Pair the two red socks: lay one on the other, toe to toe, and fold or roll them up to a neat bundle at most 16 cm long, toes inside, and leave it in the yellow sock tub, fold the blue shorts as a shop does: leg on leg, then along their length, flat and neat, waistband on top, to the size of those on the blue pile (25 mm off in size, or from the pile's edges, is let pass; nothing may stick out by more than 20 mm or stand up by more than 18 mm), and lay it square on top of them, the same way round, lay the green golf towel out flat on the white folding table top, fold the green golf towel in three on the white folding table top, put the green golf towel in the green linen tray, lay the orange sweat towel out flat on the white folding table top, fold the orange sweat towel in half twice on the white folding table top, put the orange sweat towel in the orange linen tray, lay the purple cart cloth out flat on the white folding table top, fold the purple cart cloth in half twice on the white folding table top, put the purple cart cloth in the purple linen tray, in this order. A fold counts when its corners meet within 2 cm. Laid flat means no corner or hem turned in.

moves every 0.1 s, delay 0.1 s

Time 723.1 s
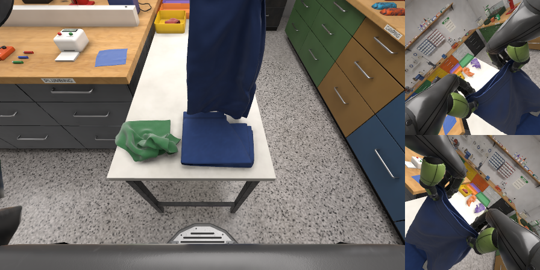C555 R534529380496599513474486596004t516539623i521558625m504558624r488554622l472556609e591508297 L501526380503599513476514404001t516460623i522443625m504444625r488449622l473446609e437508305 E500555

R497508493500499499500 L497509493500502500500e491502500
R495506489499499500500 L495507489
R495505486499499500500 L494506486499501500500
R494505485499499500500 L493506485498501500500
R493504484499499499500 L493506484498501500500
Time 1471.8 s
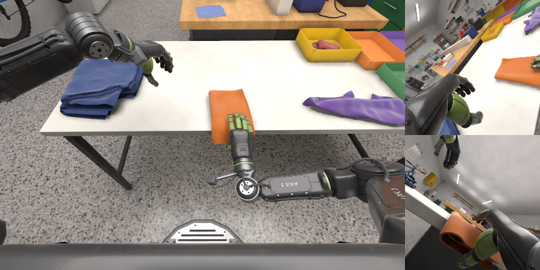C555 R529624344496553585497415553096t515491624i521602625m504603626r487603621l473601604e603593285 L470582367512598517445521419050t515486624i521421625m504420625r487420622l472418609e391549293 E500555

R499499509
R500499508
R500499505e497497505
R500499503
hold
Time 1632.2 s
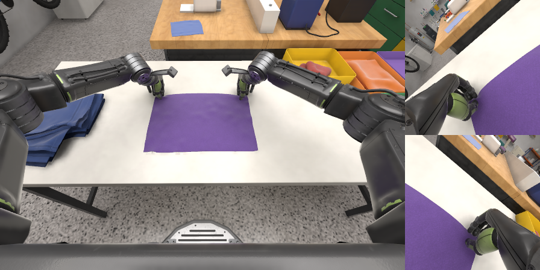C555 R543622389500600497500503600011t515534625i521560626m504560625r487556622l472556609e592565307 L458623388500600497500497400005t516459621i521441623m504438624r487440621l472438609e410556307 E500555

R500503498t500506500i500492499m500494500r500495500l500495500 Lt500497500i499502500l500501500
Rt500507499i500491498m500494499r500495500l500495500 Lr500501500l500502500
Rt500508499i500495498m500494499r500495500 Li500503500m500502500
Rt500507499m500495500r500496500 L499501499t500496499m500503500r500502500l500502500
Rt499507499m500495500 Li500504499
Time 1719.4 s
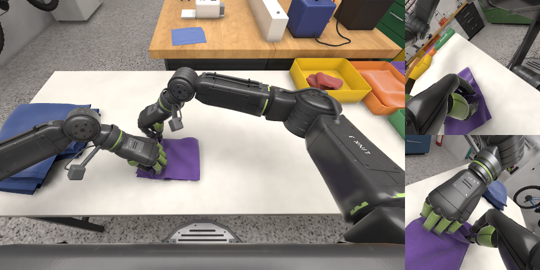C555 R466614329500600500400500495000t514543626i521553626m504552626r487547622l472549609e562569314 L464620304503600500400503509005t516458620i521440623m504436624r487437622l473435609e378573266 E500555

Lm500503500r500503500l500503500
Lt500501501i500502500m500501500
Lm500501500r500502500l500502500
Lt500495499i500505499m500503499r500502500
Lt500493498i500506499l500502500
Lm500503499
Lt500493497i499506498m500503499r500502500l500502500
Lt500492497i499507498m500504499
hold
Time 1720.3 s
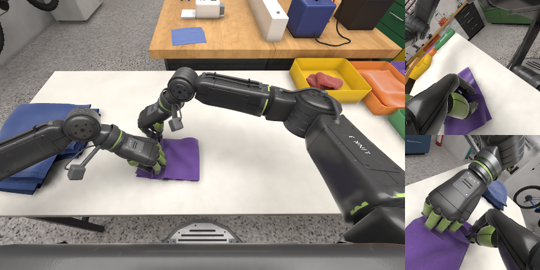C555 R466614329500600500400500495000t514543626i521553626m504552626r487547622l472549609e562569314 L464620304503600500400503509001t516458621i521442624m504440624r487443622l472441609e378573266 E500555

Ll500501500
L501498500r500501500l500501500
L501497500t501491497i500508498
L502495499500499500500l500501500
L502493499500498499500m501503500r500501500
L501492500500498499500t501490496r500502500l500501500
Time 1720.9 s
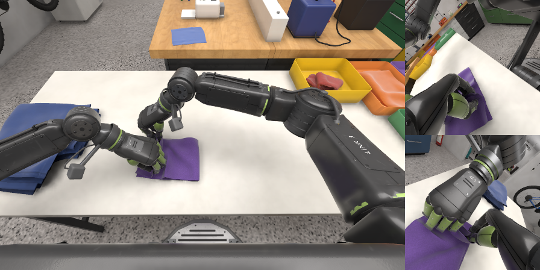C555 R466614329500600500400500495000t514543626i521553626m504552626r487547622l472549609e562569314 L464619304503600500400503508001t516458621i521442625m504442624r487444622l472442609e378573266 E500555

L501491500500498499500i500509497m500504499l500501500
L502492499l500501500
L502493499500499499500l500501500
L501495499t500489496i499509497
L501496499500499500500r500501500
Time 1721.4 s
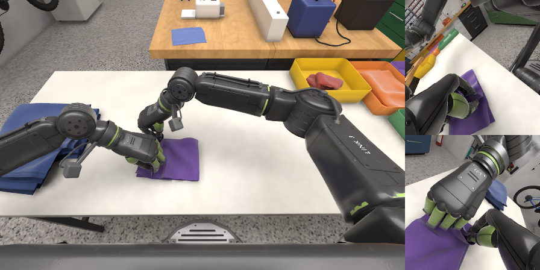C555 R466614329500600500400500495000t514543626i521553626m504552626r487547622l472549609e562569314 L464616305505600500400505505000t517458622i522442625m504443624r487446622l472444609e378572265 E500555

hold
Lm501504499l500501500
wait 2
Li499510497
L500499499t501488496
R500499500500501500500 L499499499m500504498r500501500
R499499500 L498499500l500501500
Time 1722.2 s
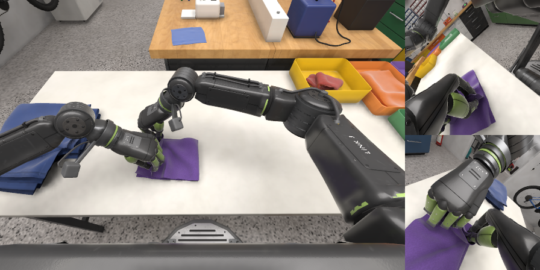C555 R466614329500600500400500495000t514543626i521553626m504552626r487547622l472549609e562569314 L464615304505600500400505504000t516458622i521443625m504443625r487447622l472445609e378571265 E500555

R498499500500502499500 L496499500500501500500t501487495i500511496m500505498r500502500
R498500500500503498500 L495500499
R498501501501503498500 L494500499
R499501501501503499500 L494501499500500499500
R499502500500503499500 L495501499l501501500
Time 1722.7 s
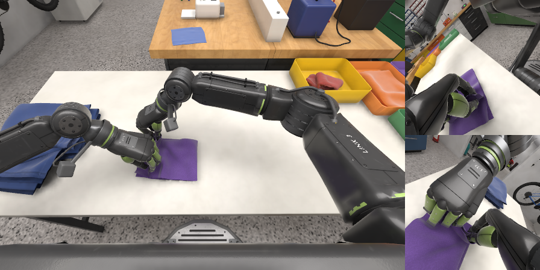C555 R464614330503600500400503499000t514543626i521553626m504552626r487547622l472549609e560568315 L461615305505600500400505505000t517457623i522442626m504443625r487448622l472446609e377570263 E500555

R499502500500502499500 L495502499
R499503501500502498500 L494503499
R499504501500503498500 L494504499
R500504501 L496504499
R501503501501502499500 L497504499
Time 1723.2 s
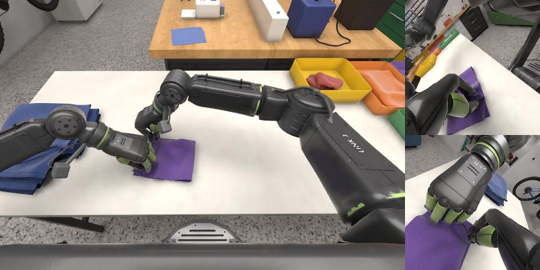C555 R463616331506600499400506504000t515543626i521553626m504552626r487547622l472549609e558568315 L458618305506600500400506505000t517457623i522442626m504443625r487447623l472446609e375569260 E500555

R501502501 L498503498
R501501501500501499500 L499502498
hold
R502500500 L500500498
hold
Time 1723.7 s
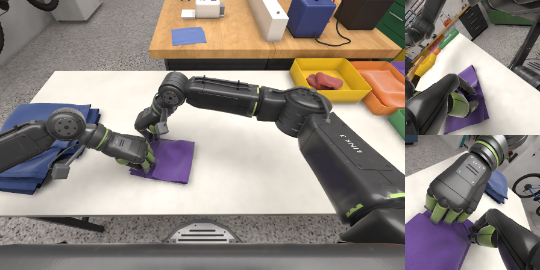C555 R463618331507600499400507506000t515543626i521553626m504552626r487547622l472549609e557568315 L457619305506600500400506505000t517457623i522442626m504443625r487447623l472446610e375569260 E500555

hold
R504497501 L502496498499501501500
R506495500500501500500 L504493498
R507492500501502500500 L506491499500502500500
R508490500501503501500 L507489499500503500500
R509489500 L507487499500502501500
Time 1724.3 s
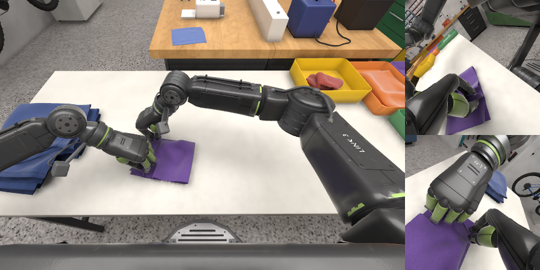C555 R464616331507600499401507508000t515543626i521553626m504552626r487547622l472549609e559567315 L458617305505600499400505508000t517458623i522442626m504443625r487447623l472446610e376569262 E500555

R510488499500502500500 L507486499500502501500
R509488499e507490502 L505486499
R508487499 L504486499500501500500
R507487499 L504486499
R507487499 L503486499
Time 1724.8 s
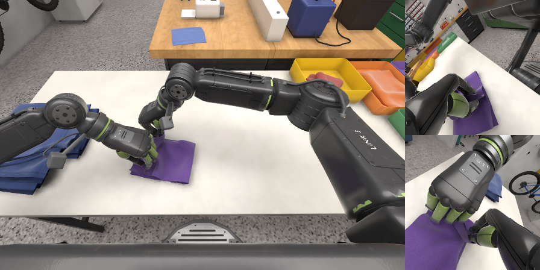C555 R468610330507600500401507511000t515543626i521553626m504552626r487547622l472549609e563563316 L460610305505600499401505511000t517458623i522442626m504443625r487447623l472446610e377569265 E500555

R507486499 L502486499
R506486500 L501487499
R506488500 L501488498
R505489500 L501489498
R504491500 L500492498
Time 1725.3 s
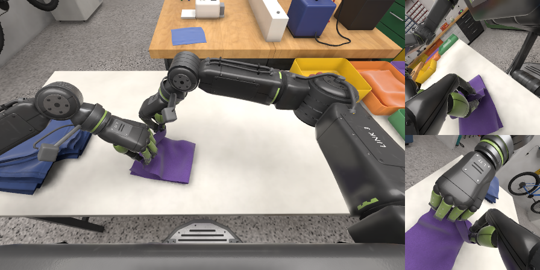C555 R470604330507600499401507511000t515543626i521553626m504552626r487547622l472549609e565560316 L461604305505600499401505512000t517458623i522442626m504444625r487447623l472445610e377568267 E500555

R503494500 L500495498
L500497498
R503499501
hold
hold
R501501500 L498501499
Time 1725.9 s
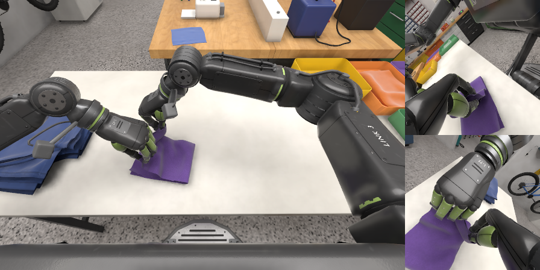C555 R471601330507600499401507511000t515543626i521553626m504552626r487547622l472549609e566559316 L461602305505600499401505512000t516458623i522442626m504444625r487447623l472445610e377568268 E500555

R499503500 L497503499
R497506500 L495505499501499500500
R496508500 L494507500
R495509500 L493509500501499499500
R495510500 L493510500
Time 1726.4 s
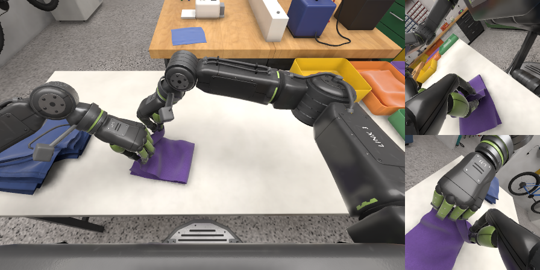C555 R469604330507600499401507511000t515543626i521553626m504552626r487547622l472549609e564560316 L459604306505600499401505511000t517458623i522442626m504444625r487447623l472445610e377567266 E500555

R495510500 L493510500
R495510500 L493510500
R495511501 L493510500
R494511501 L493510500
R494510501 L493510499
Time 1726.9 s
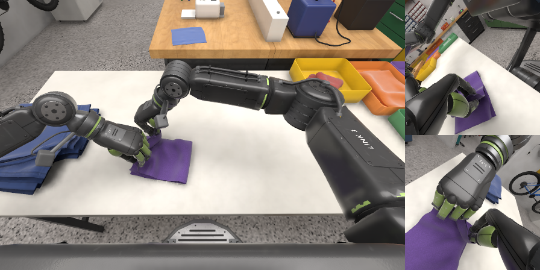C555 R465610330507600499401507511000t515543626i521553626m504552626r487547622l472549609e560563316 L455610306506600500401506511000t517458623i522442626m504444625r487447623l472445610e375567262 E500555

R495510501 L494510499
R496509501500501500500 L495510499
R497508500 L496509499
R499506500 L497506500
R500504500 L498504500
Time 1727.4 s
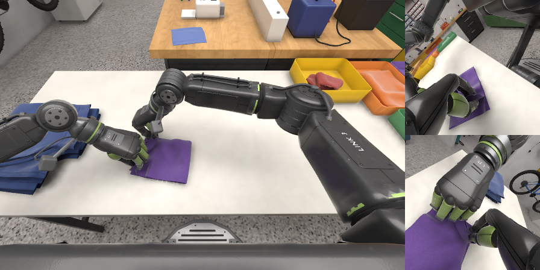C555 R462615330507600499401507512000t515543626i521553626m504552626r487547622l472549609e557566315 L453616307506600500401506511000t517458623i522442626m504444625r487447623l472445610e374567259 E500555

hold
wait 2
R500500499t502520493i499488496m501494497r500501500l500501501 Lt500489495i499510496
R499500500501500501500t501511496i500493497m500497498r500503500l500503501 L498499499500499501500t499497499i499504498m500500499r500497499l500497500
R498500500501500502500t500494499i501507500m500507499r500510500l500509500 L497499499500499502500t499507501i499498499m500496500r500492499l500494500
R498500500500500502500t500497499i500501499m500501499r500507500l500505500 L496499499500500503500t499511502i500495500m500494500r501492499l500493499
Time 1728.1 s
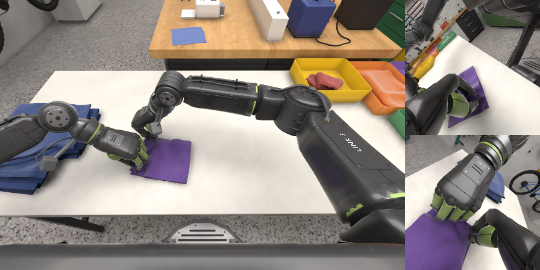C555 R461616331506600500401506512000t515542626i521553626m504552626r487549622l472551610e556567315 L451617307505600500401505510001t516458623i521442625m504443625r487446622l472443610e374567259 E500555

R497500500500500502500t500484498i500515499m501513499r500518501l500513500 L496499500501500503500t499518501i500489500m500488500r501490499l500490499
R496499499500499502500t501493499i500505498m500503500r500505500l500505500 L496499500501500503500t499510501i500493501m500494501l500492500
R496499499500499502500t500485499i500514499m500513500r501509499l499513500 L496499500500500503500t500512500i500489500m500489500r500487500l499486500
R496499500501500503500t500496500i500503500m500505501r500503499l500507500 L496499500500500503500t500504500i500495500m500496500r500493500l500493500
R496499500t500485500i500514500m500514500r500516500l500514500 L497499500t500510500i500490500m500490500r500489500l500489500
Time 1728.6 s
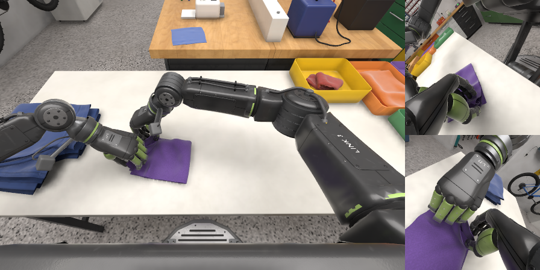C555 R459616331503600499401503511017t515531624i521563625m504562625r487562622l472563609e555568315 L449617307500600500401500510027t515474624i521432626m504432625r488433621l472431609e374567259 E500555

R497500499500500502500t500495500i500504500m500505500r500508500l501507500 L497499499501500502500t500504500i500496500m500496500r500496500l501496500
R498500499t500488500i500511500m500511500r500512500l501512500 L498499499t500508500i500493500m500493500r500493500l500493500
R499499499m500507500 L499499499500500501500l500496500
Rr500506500
hold
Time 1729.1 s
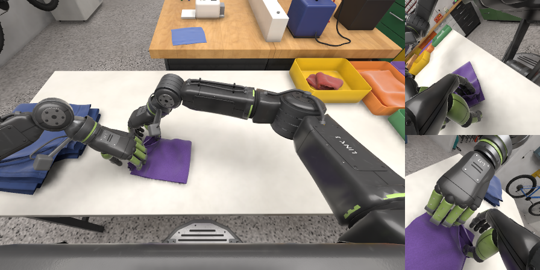C555 R457617331500600500401500511046t515517624i521577625m504577625r487577621l472580610e555569314 L447617307497600501401497510047t515484624i521422625m504422625r488422621l472420609e374566259 E500555

hold
hold
R498498499 L501498500
R495498499 L500497500
R492498500e491496501 L500496500
R491497500e490495500 L500496500e499496501
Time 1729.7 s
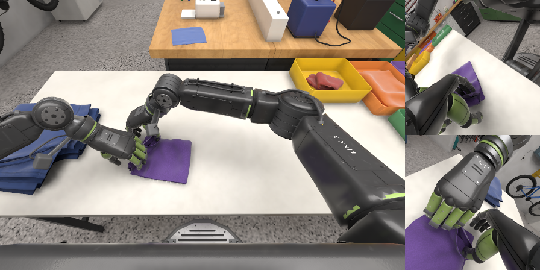C555 R455616331500600500401500511050t515514624i521579625m504579625r488580621l473582610e553569314 L447616307497600500401497510050t515486624i521421625m504421625r488421621l472418609e374566259 E500555

R491495499500501501500 L499495499501501501500
R491494500 L499494500
R493495501 L500494499
R494493501 L499493499
R495492501 L499492499
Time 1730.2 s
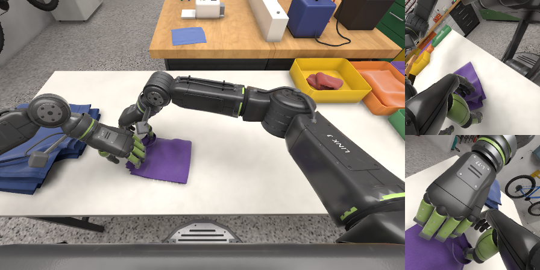C555 R450615332499600500401499512050t515514624i521579625m504579625r488580621l473582610e549568314 L446614308496600501401496511050t515486624i521421625m504421625r488421621l472418609e374564259 E500555

R496492501e493489502 L499491499
R496490501e494485502 L499490499
R497489501e495487502 L499490498
R498488501 L499489497
R499488502 L499489496
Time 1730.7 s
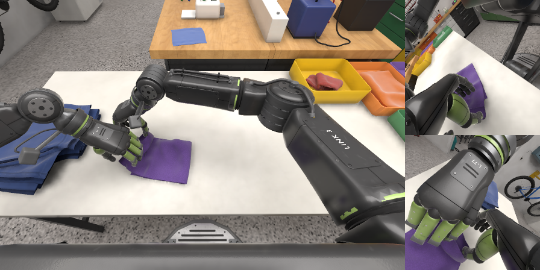C555 R447610333499600500401499512050t515514624i521579625m504579625r488580621l473582610e546562315 L445610307496600502401496511050t515486624i521421625m504421625r488421621l472418609e373562258 E500555

R499486502 L499488498
R500488501 L499490498
R500491500 L500493498
R500494500 L501495498
hold
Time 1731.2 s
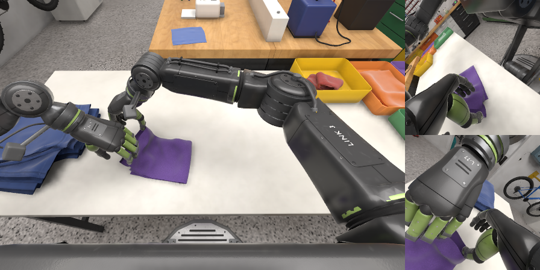C555 R447604334499600500401499512050t515514624i521579625m504579625r488580621l473582610e545559315 L444605306496600501401496511050t515486624i521421625m504421625r488421621l472418609e372560257 E500555

L501498499
hold
hold
R501499500 L501500501
R501500502 L501501503501501500500
R501502503 L501501505502502501500
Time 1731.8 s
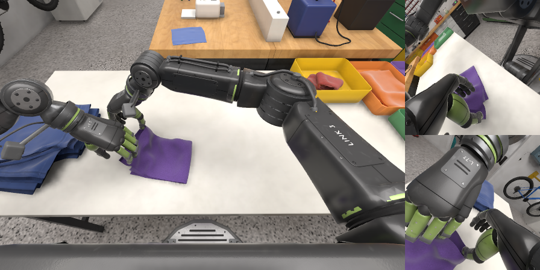C555 R446604335499600500401499512050t515514624i521579625m504579625r488580621l473582610e544559316 L444604307496600502401496511050t515486624i521421625m504421625r488421621l472418609e372560258 E500555

R501503504501500501500 L501502505
R500503505 L501503505502501501500
R500503505 L501504505503502501500
R500503504 L501505505503502502500
R500504504500500501500 L501506504502502502500
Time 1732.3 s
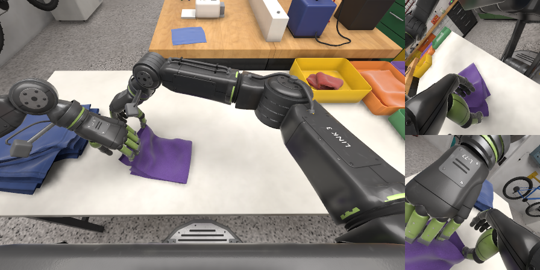C555 R446606338499600500401499512050t515514624i521579625m504579625r488580621l473582610e544560315 L444607310494600506401494514050t515486624i521421625m504421625r488421621l472418609e373562260 E500555

R500504505 L501506503502502501500
R500504504500500501500 L501506502502502501500
R500503503 L501506501502501501500
R500502502501500501500 L501505501502501501500
R500501502 L501504500501501501500
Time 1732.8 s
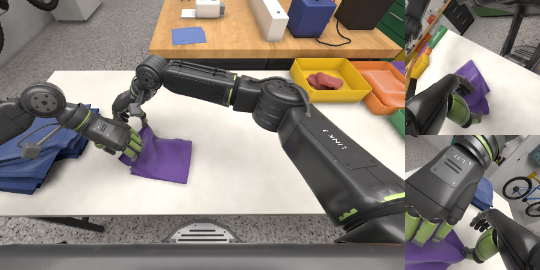C555 R446609340497600500401497512050t515514624i521579625m504579625r488580621l473582610e543562314 L444611312492599509402491517050t515486624i521421625m504421625r488421621l472418609e374564261 E500555

R501501501 L501502500
hold
L501499499
L501499499
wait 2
L502500500500501501500
L502502502500502502500
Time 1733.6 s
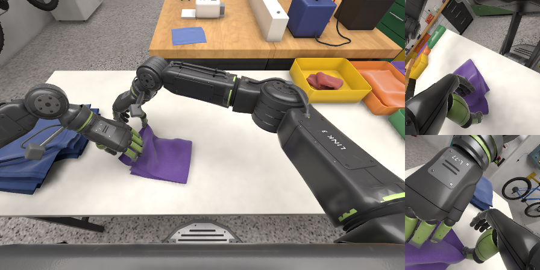C555 R445610341497600501401497512050t515514624i521579625m504579625r488580621l473582610e542563314 L444612313492599510402490518050t515486624i521421625m504421625r488421621l472418609e374565261 E500555

L503503504500502502500
L504505504499502502500t500499500i500501500m500501500r500501500l500501500
L504506503499503502500
L504507503499503503500t500498500m500501500
L503507502499502503500i500501500m500501500l500501500
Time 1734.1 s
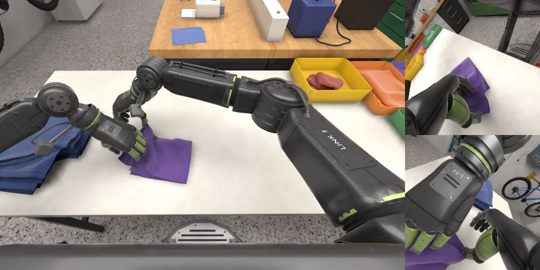C555 R445610341497600501401497512050t515514624i521579625m504579625r488580621l473582610e542563314 L445614315489599509403487522049t515485624i521421625m504421625r488421621l473419609e377568265 E500555

L503507501499501502500
L502505501t500495500i500503500m500501500r500506500l500506500
L501503500500501501500t500499500i500501500r500501500l500501500
hold
L501499499t500502500l500497500
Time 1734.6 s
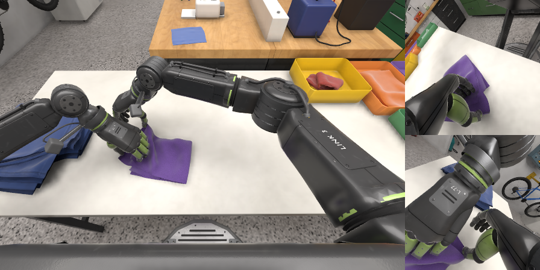C555 R445610341497600501401497512050t515514624i521579625m504579625r488580621l473582610e542563314 L446618316486599508404484525044t515482624i521424625m504423625r488425621l473423609e379570268 E500555

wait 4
L501500499
hold
hold
L501500499
hold
Li500499500
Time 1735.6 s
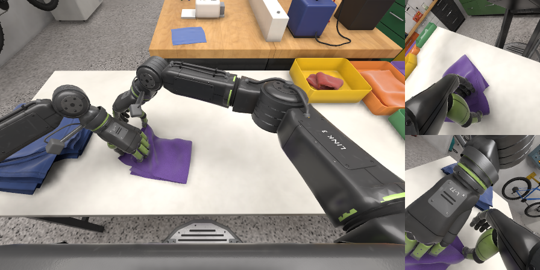C555 R445610341497600501401497512050t515514624i521579625m504579625r488580621l473582610e542563314 L446619316485599508405484525045t515483624i521423625m504423625r488423621l473420609e379571268 E500555

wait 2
L501500499499499499500t500496500i500502500m500501500r500506500l500506500
L502500499498499499500t501489499i500505500m500503500
L502500499498500498500t501483497i500509499m500505499
L502501499498500497500t501482496i500510498m500506499r500503500l500503500
L501501499497499495500t501486497i500510498m500506499r500504500l500505500
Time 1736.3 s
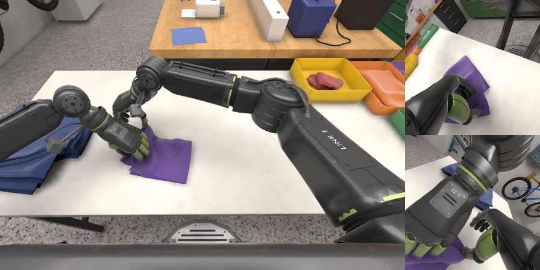C555 R445610341497600501401497512050t515514624i521579625m504579625r488580621l473582610e542563314 L446619315488599505404487525028t516471623i521430625m504427625r488428621l473426609e379571269 E500555

L501500500497499494500t500494499i500505499r500505500l500505500
L501500500498500493500t499512504i500496502m500501501r500500501l500501500
L500500499498500493500t499512504m500498501r500500501l499500500
L500500499498500493500t499511503i500496502m500500501r500498500l500498500
L501500500498500494500t500502500i500501500m500503500r500502500l500501500
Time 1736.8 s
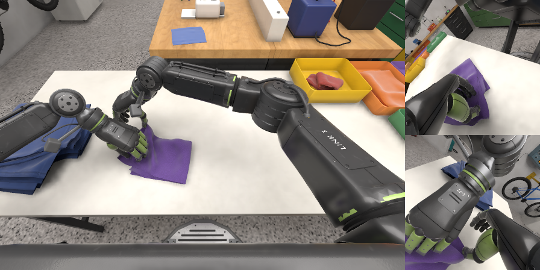C555 R445610341497600501401497512050t515514624i521579625m504579625r488580621l473582610e542563314 L446620315500600500403500524027t515473624i521432625m504430625r488431622l472429609e378572267 E500555

L502500499t500495499m500501500r500505500l500505500
L503500499499500498500t500495500i500505500m500504500r500505500l500505500
L504499498m500505500l500504500
L505499498t500497500i500504500r500503500l500503500
L504499498t500498500m500505500
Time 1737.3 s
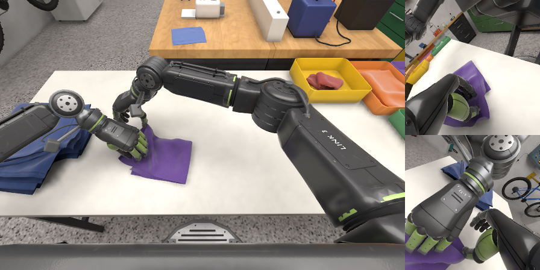C555 R445610341497600501401497512050t515514624i521579625m504579625r488580621l473582610e542563314 L448620315506600498403506524019t515469624i521437625m504435625r488436622l473434609e378572266 E500555

L503499498t500494498i500503499m500501499r500505500l500505500
Lt501488497i500506499m500502499r500505500l500505500
Lt501485495i500508498m500503499
L501499499t501489496i500506498
Lt500495499i500503499r500502500l500502500
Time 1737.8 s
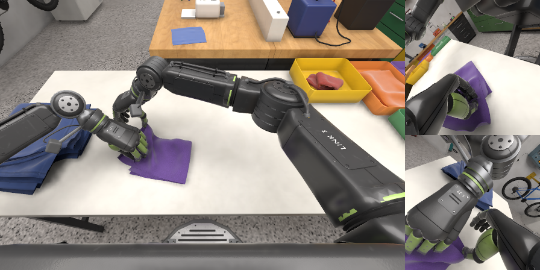C555 R445610341497600501401497512050t515514624i521579625m504579625r488580621l473582610e542563314 L448620315506600498403506524002t516458621i521444624m504439624r488442622l473440609e379573266 E500555

Lt500501501i500501500
Lt500503501i500500501m500499500
Lt500503501r500502499l500501500
Lt499503501l500501500
Lt499503501i500499500m500500501
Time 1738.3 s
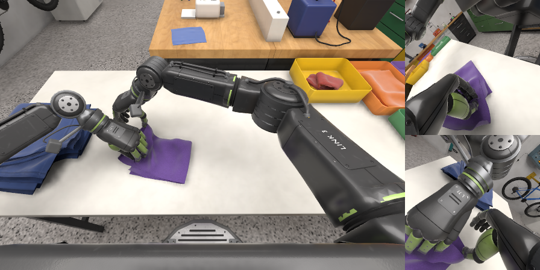C555 R445610341497600501401497512050t515514624i521579625m504579625r488580621l473582610e542563314 L449620315506600498403506524004t516461623i521444625m504439624r488444622l473442609e379573266 E500555

Lm500500501r500501500l500501500
Lt500502501
hold
L502499499t501495498i500502499m500502499
L503499499t501487496i500506499m500504499r500501500l500501500
Lt502484494i499508497m500505498
hold
Lt501487495i499508497r500501500l500501500
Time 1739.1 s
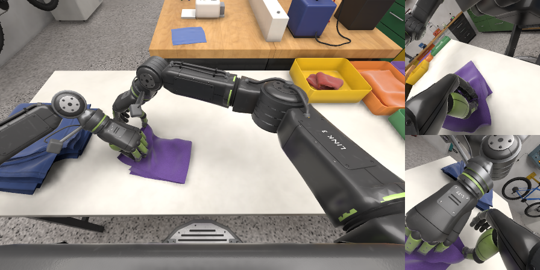C555 R445610341497600501401497512050t515514624i521579625m504579625r488580621l473582610e542563314 L449620315506600498403506524001t516459622i521445624m504441624r488445621l473444609e379573266 E500555

Lm500503499
hold
hold
L501498499r500501500
L500496499
